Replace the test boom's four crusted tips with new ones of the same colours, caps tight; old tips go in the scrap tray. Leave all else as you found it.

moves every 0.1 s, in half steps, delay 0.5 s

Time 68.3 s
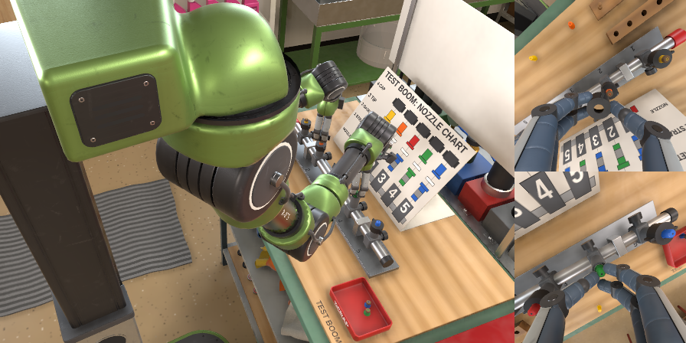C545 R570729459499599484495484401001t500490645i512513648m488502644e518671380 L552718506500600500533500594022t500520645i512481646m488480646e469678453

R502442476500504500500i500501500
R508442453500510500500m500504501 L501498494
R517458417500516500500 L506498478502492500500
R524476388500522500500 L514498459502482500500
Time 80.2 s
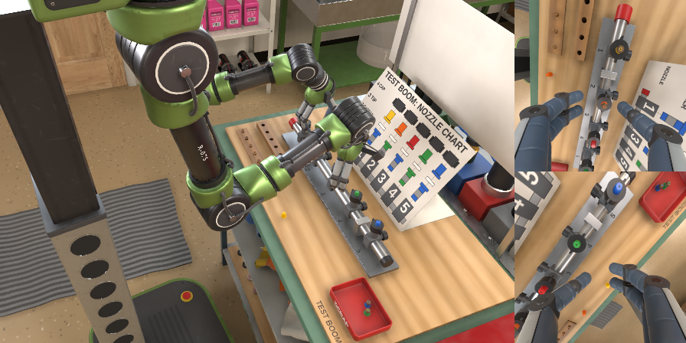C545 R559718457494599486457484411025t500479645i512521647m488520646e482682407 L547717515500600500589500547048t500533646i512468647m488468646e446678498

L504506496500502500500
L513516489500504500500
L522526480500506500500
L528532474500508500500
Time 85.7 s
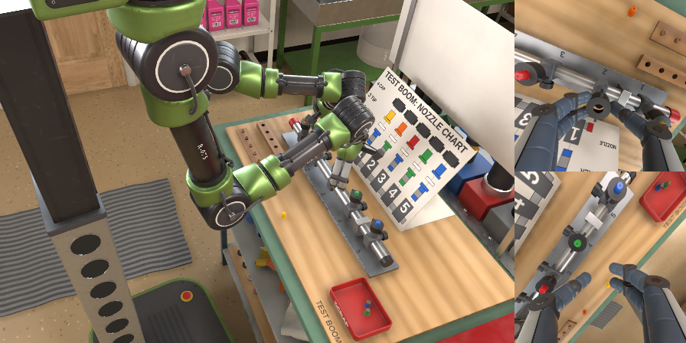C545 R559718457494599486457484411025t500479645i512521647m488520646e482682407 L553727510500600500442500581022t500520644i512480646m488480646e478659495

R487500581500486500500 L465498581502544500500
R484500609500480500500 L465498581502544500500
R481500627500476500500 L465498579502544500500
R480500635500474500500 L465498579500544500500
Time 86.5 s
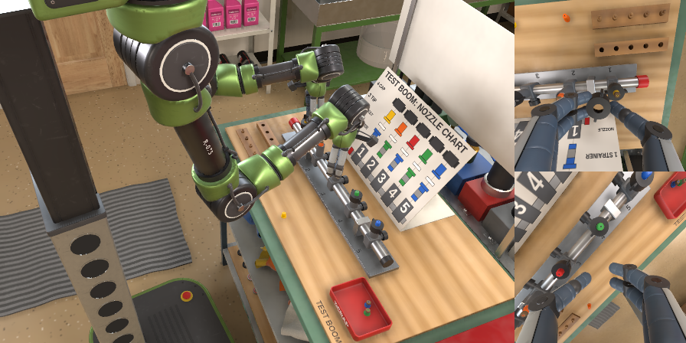C545 R557718471495599485465484408025t500479645i512521647m488520646e485681412 L545719530500600500486500599022t500520644i512480646m488480646e462670501

R484518595502482500500 L467498573502542500500
R488526565502488500500 L472498566502538498500
R493522532 L478498544500526498500
hold
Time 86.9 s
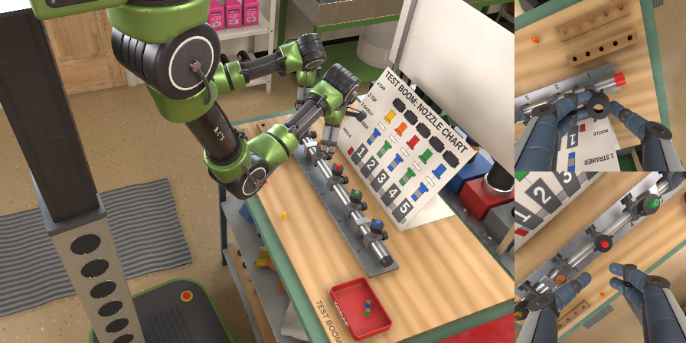C545 R554718494497599484479484404025t500479645i512521647m488520646e491677423 L539719543500600500512500599022t500520644i512480646m488480646e454674505

hold
L498498498502500500500
hold
hold
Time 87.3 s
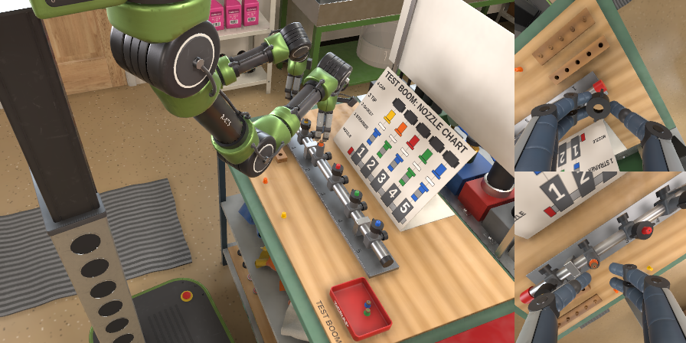C545 R551722510498599484489483402025t500479645i512521647m488520646e495671434 L534719556500600500536500593022t500520644i512480646m488480646e448677508

hold
hold
Lt500477490i500522491m500520492
L498498496
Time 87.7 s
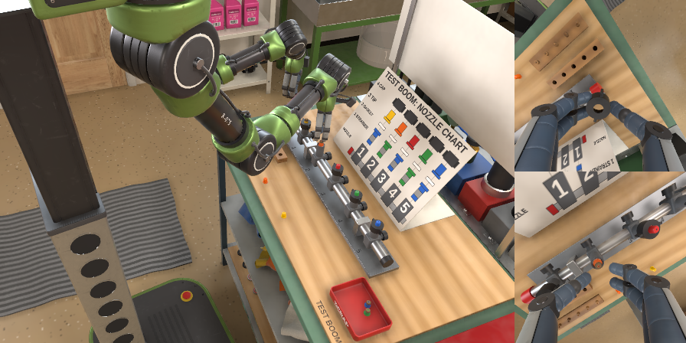C545 R551723511498599484489484402025t500479645i512521647m488520646e496671435 L533718558500600500539500592022t500520644i512480646m488480646e447677509

L501498494
hold
R500498498
hold
hold
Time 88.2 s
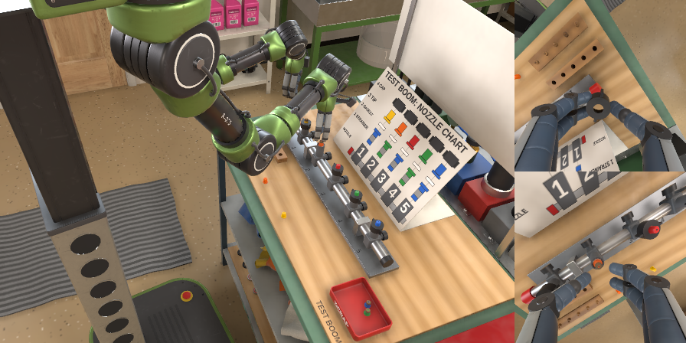C545 R551723511498599484489484402025t500479645i512521647m488520646e496671435 L533718558500600501539499592022t500520644i512480646m488480646e447677509

R498514498500498498500t500505500i500495500m500496500
R498530496
R498536496t500505500i500495500m500496500
R498530496t500505500i500495500m500495500
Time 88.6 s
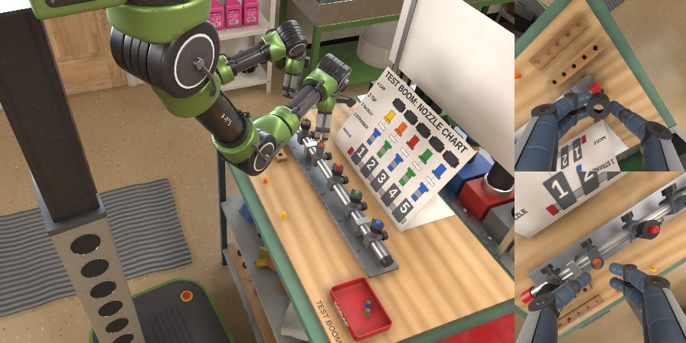C545 R551723511498599484489484402025t500479645i512521647m488520646e496671435 L533718557500600501538499592022t500520644i512480646m488480646e447677509

R500518498t500505500i500495500
Rt500505500i500495500m500495500
Rt500505500i500494500m500495500
Rt500499500i500499500m500495500
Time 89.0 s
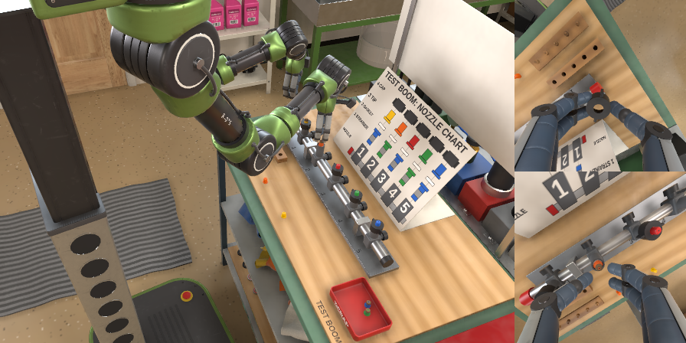C545 R552725511499599484490484402019t500482645i512518647m488518646e496671435 L533718557500600501538499592022t500520644i512480646m488480646e447677509

Rt500499500m500495500
R498500498m500495500
Rt500501500i500498499m500498500
Rt500505498i500495498m500499499
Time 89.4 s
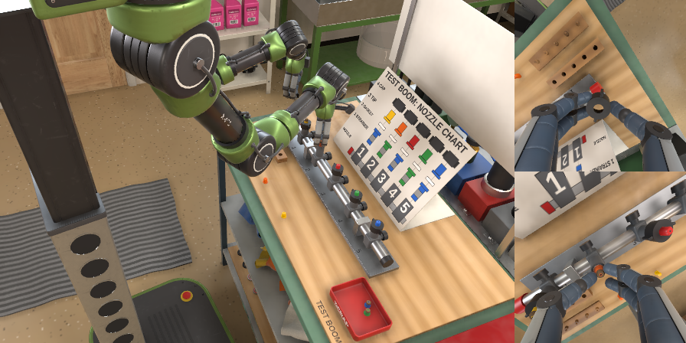C545 R552729510499599484490484402008t500488645i512513647m488513646e495671435 L533718557500600501538499592022t500520644i512480646m488480646e447677509

Rt500506498m500499499
R498496498t500504498 L496498502
R498480498 L491498515500496500500
R499464494 L485500533500494500500
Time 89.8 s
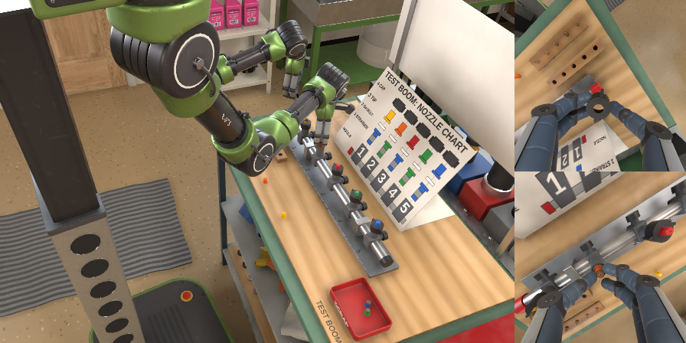C545 R552729511499599484490484402006t500487646i512512647m488507647e495671435 L533718557500600501538499592022t500520644i512480646m488480646e447677509

R500446480500502500500i500495499 L482498543500490500500
R504442458500504500500 L482498543500490500500
R509456424500506500500t500504499 L488498527
R511478393500508500500i500494498 L493498513
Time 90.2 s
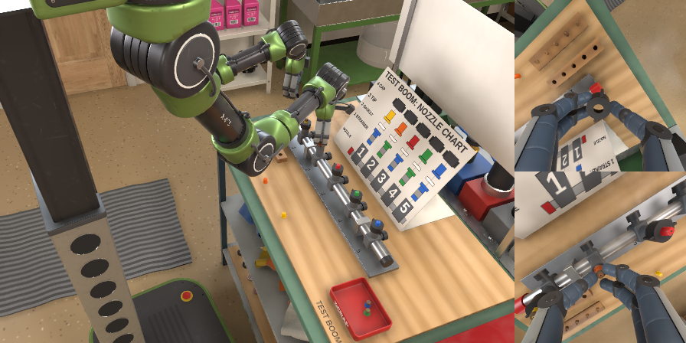C545 R552729511499599484490484402003t500488645i512511647m488506646e495671435 L533718557500600501539499592022t500520644i512480646m488480646e447677509

R513496371500508502500t500505498i500493497m500498499
R514504363500510502500t500506498i500492497 Lt500478491
R514506361500510500500m500497499
R514506361498510500500t500507497i500491497
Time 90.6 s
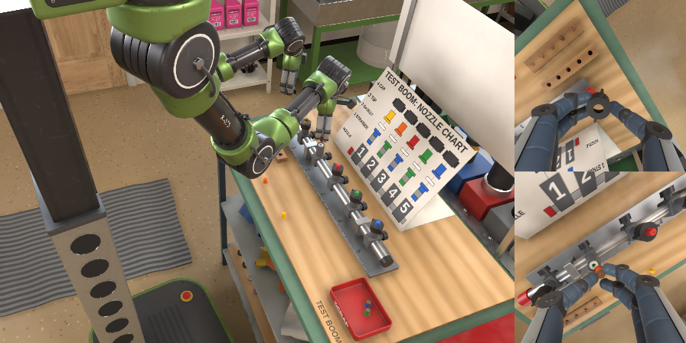C545 R552722508499599485489485402003t500489645i512512647m488506646e495672433 L531718563500600500534500594022t500520644i512480646m488480646e447677511

R514506363498510500500m500498499
R514506363498510500500t500507497
R514508363498510500500i500490496
R514510363498510500500
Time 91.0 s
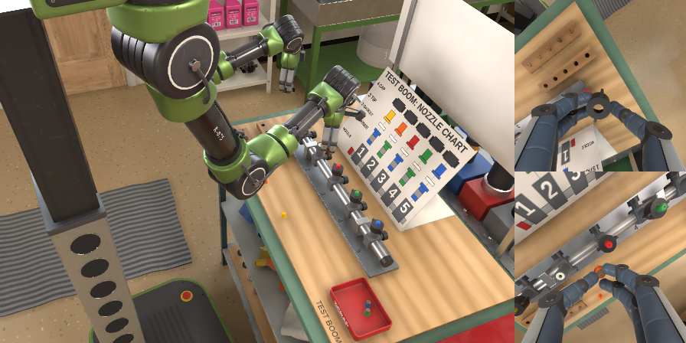C545 R554720489498599485485485402001t500489645i512511647m488505645e491678422 L530718565500600500533500594022t500520644i512480646m488480646e447676511

R514516363498510500500
R514522365498510500500
R514532367498510500500
R513542371498510500500
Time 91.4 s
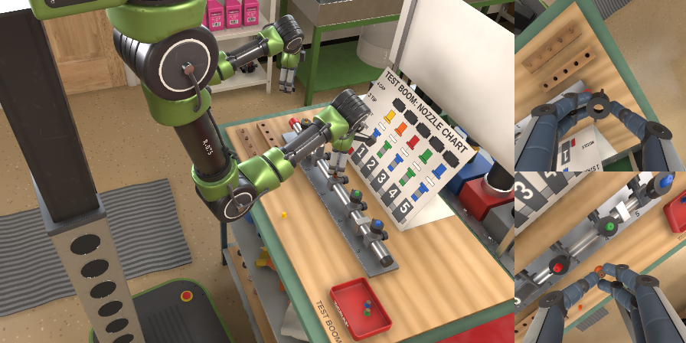C545 R557721466497599486479485403000t500490645i512512647m488502644e484681410 L530718565500600500533500594022t500520644i512480646m488480646e447676511

R513552373500510500500
R513558375500510500500
R513560377498510500500
R513562379498510500500
